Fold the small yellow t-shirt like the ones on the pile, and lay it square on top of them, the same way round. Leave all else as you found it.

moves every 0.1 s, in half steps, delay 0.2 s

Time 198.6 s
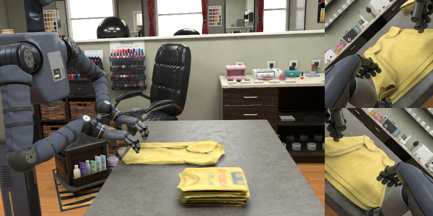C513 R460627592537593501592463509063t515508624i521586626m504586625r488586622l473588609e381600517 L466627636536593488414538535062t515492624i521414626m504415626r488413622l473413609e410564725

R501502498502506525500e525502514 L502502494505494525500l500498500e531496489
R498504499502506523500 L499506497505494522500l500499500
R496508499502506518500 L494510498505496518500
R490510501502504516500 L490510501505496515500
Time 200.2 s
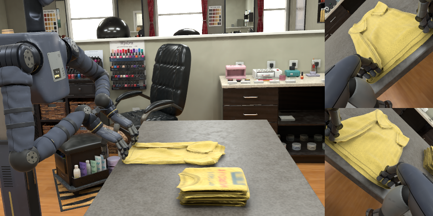C513 R445629594503600504600497499064t515507624i521587626m504586625r488587622l472589609e380602523 L451629637501600496404503529064t515493624i521414626m504414626r488413622l472411609e414563724

R482500505501500503500 L482500502
R489500502 L488500500501500503500
R494498501 L496498499
R497490501 L498488499
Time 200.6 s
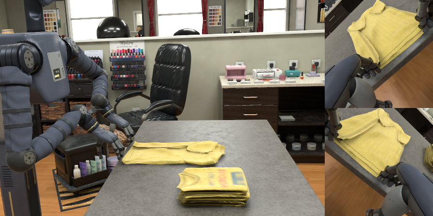C513 R440629595501600504600499499064t515507624i521587626m504586625r488587622l472589609e378602523 L446629638500600496404501529064t515493624i521414626m504414626r488413622l472411609e412563725

R497478501 L500478500e508488505
R500470500 L500470500
R501468498 L502470501
R501478498 L500480500
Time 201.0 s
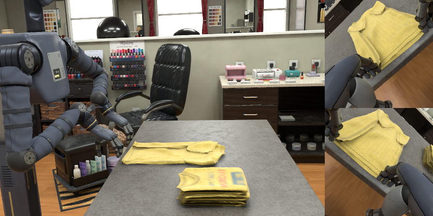C513 R439626595501600504600499499064t515507624i521587626m504586625r488587622l472589609e378602524 L446626637499600496404501529064t515493624i521414626m504414626r488413622l472411609e413562725

L500492500
hold
hold
B500500501
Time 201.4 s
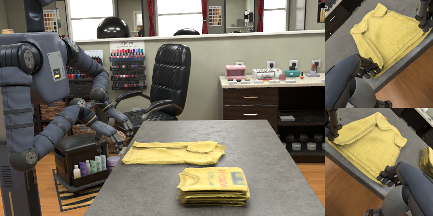C513 R440623595501600504600499499064t515507624i521587626m504586625r488587622l472589609e379602525 L446623638499600497404500529064t515493624i521414626m504414626r488413622l472411609e413560726

B505500509
B514500523
B524501540
R506502502 B532502554
R505502503 L505502503 B538502563
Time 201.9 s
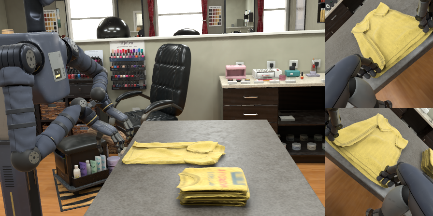C513 R441622596501600504600499501064t515507624i521587626m504586625r488587622l472589609e383602526 L446622639500600497404501527064t515493624i521414626m504414626r488413622l472411609e412560727

R501500503499498502500 B542502568
R499500502 L499500502 B543503570
B541503569
B536502560
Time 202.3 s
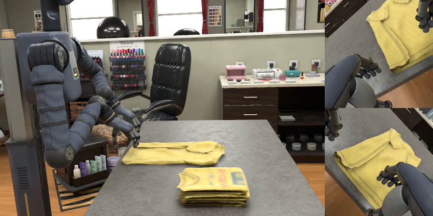C513 R457623610500600503598499520064t515507624i521587626m504586625r488587622l472589609e412602530 L455623654500600496400500508064t515493624i521414626m504414626r488413622l472411609e405560734

B530501548
B521501534
B511500519
R498498496 L498498496
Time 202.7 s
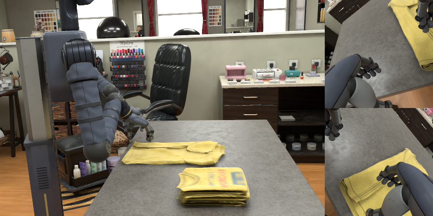C513 R470623625499600503593500536064t515507624i521587626m504586625r488587622l472589609e440602540 L460623668500600496400500492064t515493624i521414626m504414626r488413622l472411609e396560738

hold
hold
R500500500500502500500
hold
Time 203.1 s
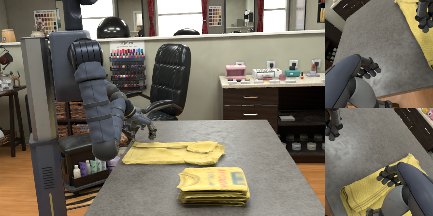C513 R472623630499600503591500541064t515507624i521587626m504586625r488587622l472589609e445602542 L461623672501600496401500487064t515493624i521414626m504414626r488413622l472411609e395560739

hold
hold
R510492492500496500500t500506500i500496500m500495500r500495500l500494500 L501496491500506500500t500495500i500504500m500505500r500504500l500505500
R523486487500492500500t500513500i500489500m500488500r500488500l500487500 L504492483500510500500t500488500i500511500m500512500r500511500l500512500
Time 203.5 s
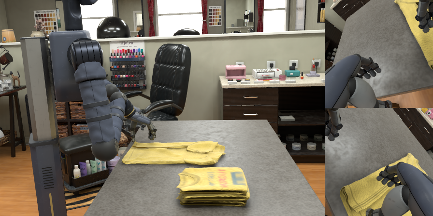C513 R472623630499600503592500540064t515507624i521587626m504586625r488587622l472589609e445602542 L461623672501600497401500487064t515493624i521414626m504414626r488413622l472411609e395560739

R530482484500492500500t500513500m500488500r500488500l500488500 L504490479500514500500t500488500i500511500m500512500r500512500l500511500
R531480482500490500500t500510500i500489500m500493500r500493500l500496500 L504490476503516499500t500498500i500501500m500501500r500507500l500505500
R530478479498490499500t500502500m500495500r500495500l500496500 L505488474503516499500t500491499i500504499m500502499r500504500l500503500
R531478478498490499500t500502500 L503488473500516500500t500497500i500504500m500503500
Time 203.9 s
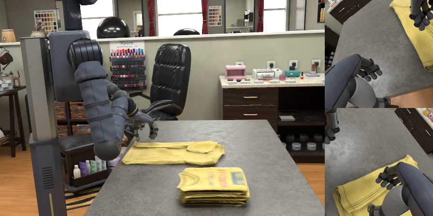C513 R476620627499600503590500544043t515518624i521577626m504575625r488576622l472577609e448601540 L461621669501600496400500493044t515483624i521424626m504425626r488423622l472422609e396561739

R534480477498488499500i500497500m500498500 L505488470500518500500t500501500i500501500m500501500
R534480477500488500500t501508499i500495499m500498499 L506488468502518501500t500493499i500504499m500503499
R536480478500488500500t500501500i500500499m500499500 L506488466502518501500t500499500i500501500m500501500
R537480476500488500500i500502500 L507488464500520500500m500501500
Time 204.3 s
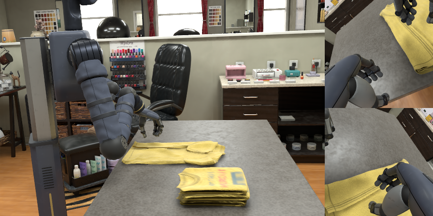C513 R483616623499600502586500551033t515522624i521570626m504571625r488571622l472573609e454599535 L462619663501600498400501506038t515479624i521427625m504427626r488427622l472425609e400563738

R538478475498486499500m500501500 L505488463500522500500
R536478474498486499500 L505490463501522498500
R536482474500486500500 L505490460501522498500t500501500
R538486475500486500500 L504490457502522501500e541514484
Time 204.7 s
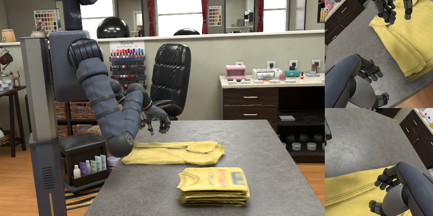C513 R491611618499600501581500559032t515524624i521570625m504570625r488571622l472573609e461594528 L463617656500600498402500520035t515478624i521428625m504428625r488427622l472425609e406566736

R539490473498486499500 L504488457502522501500e544512484
R539492473498486499500 L505492456500522500500e543512482
R536494474500484500500 L502496453500526500500
R538496475500482500500 L501496451500530500500
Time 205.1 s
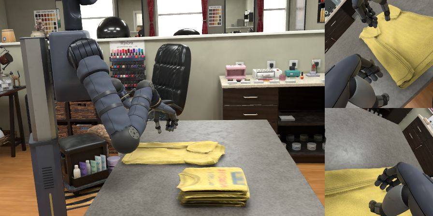C513 R498608613500600501575500566032t515523624i521570626m504571625r488571622l472573609e466588521 L464615648500600500406500534036t515478624i521428625m504428625r488427622l472425609e414569732

R536496474500480500500 L501496448500532500500
R536496471500480500500 L503496445500534500500
R536496471500478500500 L504496443500536500500
R536498471500478500500 L502496442500538500500
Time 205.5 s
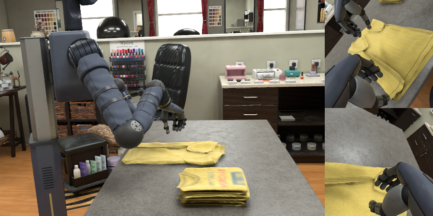C513 R506607608500600500566500575032t515523624i521570626m504571625r488571622l472573609e470581513 L465614638500600500415500552036t515479624i521428625m504428625r488427622l472425609e423571728

R535498473500480500500 L502498442498538499500
R533500471500480500500 L502498442498536499500
R532500473500480500500 L504498443500536500500e559490465
R531498475500480500500 L504498443500536500500e562486464
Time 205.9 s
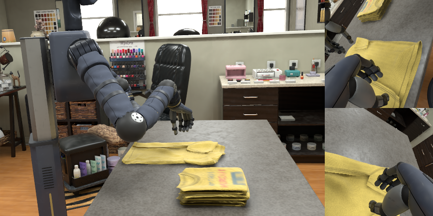C513 R514607601500600500552500585032t515523624i521570626m504571625r488571622l472573609e473573507 L465613624500600500435500576036t515479624i521428625m504428625r488427622l472425609e434572721

R528498475500480500500 L502500446499536502500
R527498477500480500500 L498500448499534502500
R524498478500480500500 L497500450500534500500
R519500482500480500500 L495500453498534499500
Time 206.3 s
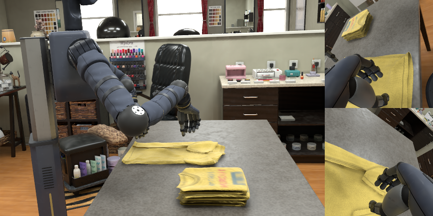C513 R520606596500600500540500592032t515523624i521570626m504571625r488571622l472573609e475568504 L466613613500600500454500589036t515479624i521428625m504428625r488427622l472425609e447570713

R517502482500482500500 L496500459500530500500
R514502483500486500500 L495498463500524500500
R513502484500488500500 L496500466502520501500
R513504484500488500500 L493504467502518501500
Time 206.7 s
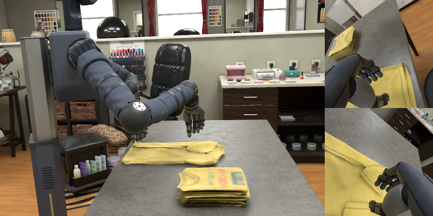C513 R525606591500600500525500597032t515523624i521570626m504571625r488571622l472573609e477565503 L465613602500600500480500598036t515479624i521428625m504428625r488427622l472425609e456568705

R512506486500490500500 L495508468500518500500
R509508489500490500500 L495508471500518500500
R508510491500490500500 L496510473502516501500
R507510490500490500500 L495510475503516499500
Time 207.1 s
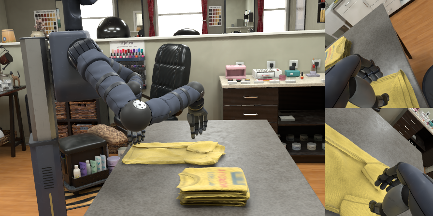C513 R528607588500600500516500599032t515523624i521570626m504571625r488571622l472573609e477564502 L464614595500600501494499600036t515479624i521428625m504428625r488427622l472425609e461567698

R505510489500492500500 L494510477501514498500
R504510491500492500500 L494510480500514500500
R503510492500492500500 L496510481500514500500
R503508495500492500500 L497508483502512501500
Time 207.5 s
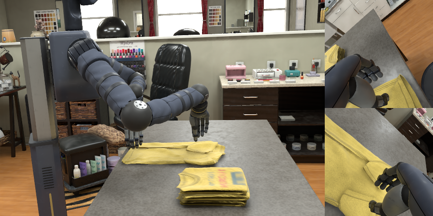C513 R530609585500600500509500600032t515523624i521570626m504571625r488571622l472573609e477564503 L463616589501600503506497600036t515479624i521428625m504428625r488427622l472425609e464566691

L498504489
L499502497500502500500
hold
hold
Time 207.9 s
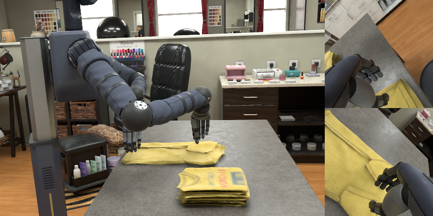C513 R530611584500600500504500600032t515523624i521570626m504571625r488571622l472573609e478565503 L463618586500600504514496599036t515479624i521428625m504428625r488427622l472425609e466566687

hold
hold
R499508502500498500500t500497500i500503500m500503500r500503500l500503500 L500504500
R501516503500496500500 L499510502
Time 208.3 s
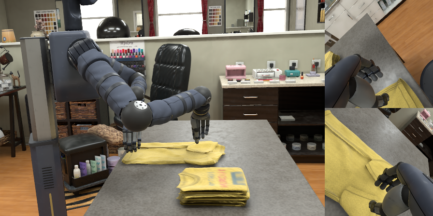C513 R530611584500600500504500600032t515523624i521570626m504571625r488571622l472573609e478565503 L463618586500600503515497599036t515479624i521428625m504428625r488427622l472425609e466566687

R499522504497494501500l500502500 L499514502
R499524504497492501500 L499516502
R501526506498492499500 L498516503503500499500
R502528504498492499500 L498516503
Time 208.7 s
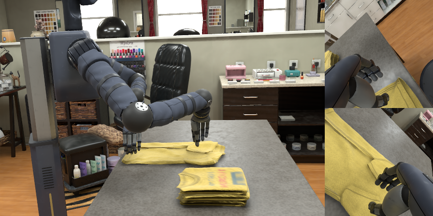C513 R530615585500600499501501600038t515521624i521573626m504573625r488574622l472576609e478566504 L462620586500600503514497599036t515479624i521428625m504428625r488427622l472425609e465567687

R500530507497492501500 L498516503
R500530507499492502500 L498518503
R500526507500492500500 L498516503
R499524504498492499500 L498516503
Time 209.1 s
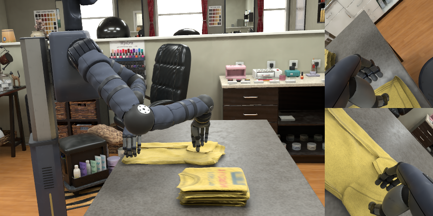C513 R530621586500600497495503600038t515521624i521573626m504574625r488574622l472576609e479569508 L462623587500600505514495599036t515479624i521428625m504428625r488427622l472425609e465568687

R499522502498494499500 L499514502
R499518502498494499500 L499512502503500499500
R499512502
L500502500500500500500
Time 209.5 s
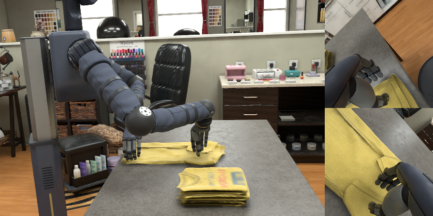C513 R530626587500600497490503599038t515521624i521573626m504574625r488574622l472576609e480571510 L462627587501600505514495599036t515479624i521428625m504428625r488427622l472425609e463570687

hold
hold
R499504502 L500504500
R499510502 L500512500
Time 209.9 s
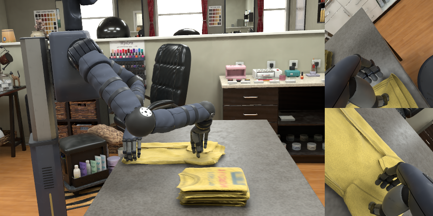C513 R530627587500600496488504599038t515521624i521573626m504574625r488574622l472576609e480571511 L462627587501600505514495599036t515479624i521428625m504428625r488427622l472425609e463570687

R499512502 L498516499
R501510503 L498514499
R499510504 L498514499
R501510503 L498514499
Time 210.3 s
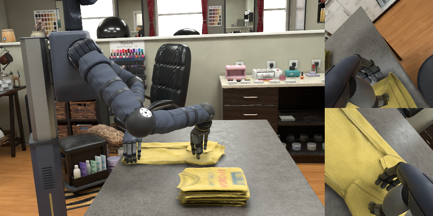C513 R530629587500600496488504599038t515521624i521573626m504574625r488574622l472576609e479572511 L462630587501600505514495599036t515479624i521428625m504428625r488427622l472425609e463571687

L500508500
R500502500
hold
hold
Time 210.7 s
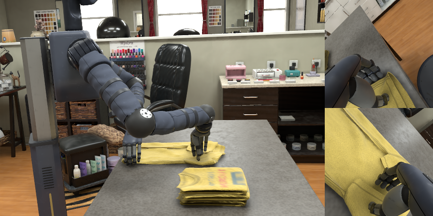C513 R530630587500600496488504599038t515521624i521573626m504574625r488574622l472576609e479573512 L462632587501600505515495599036t515479624i521428625m504428625r488427622l472425609e462572686

hold
hold
L500502500
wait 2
Rt500505500i500494500m500496500r500495500l500495500 Lt500496500i500505500m500505500r500506500l500505500
hold
Rt500505500i500494500m500495500r500494500l500495500 Lt500496500i500505500m500505500r500506500l500505500
Rt500504500i500494500m500495500r500494500l500495500 Lt500496500i500505500m500505500r500506500l500505500
Rt500504500i500494500m500496500r500494500l500495500 Lt500496500i500506500m500505500r500506500l500505500
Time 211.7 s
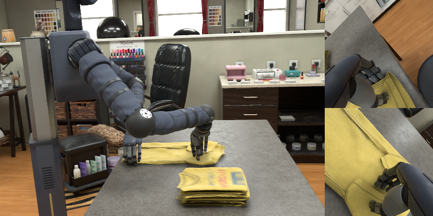C513 R530630587500600496488504599029t515525624i521568626m504570625r488570622l472571609e479573512 L462632587501600505514495599029t515475624i521431625m504432625r488432622l472430609e462572686

Rt500504500i500494500m500495500r500494500l500495500 Lt500496500i500506500m500505500r500506500l500505500
Rt500504500i500494500m500495500r500494500l500494500 Lt500496500i500506500m500505500r500506499l500506500
Rt500504500i500494500m500495500r500494500l500495500 Lt500496500i500506500m500505500r500506499l500506500
Rt500504500i500494500m500495500r500494500l501494500 Lt500496500i500507500m500505500r500506500l500506500
